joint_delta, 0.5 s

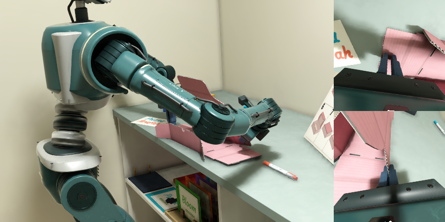R joints 43 48 -57 86 109 -58 -102, 486 -149 841, 7 78 -62, 88 24 40, 3. L joints 92 53 -122 113 82 -57 65, 393 224 815, 1 -9 -100, 8 -99 9, 11. Torso joints 392. Base. Camera -323 -1408 1338, 38 89 -25, 91 -41 -8

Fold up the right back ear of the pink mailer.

R558484454493440465706501 L491498499494500513494499 B500500500
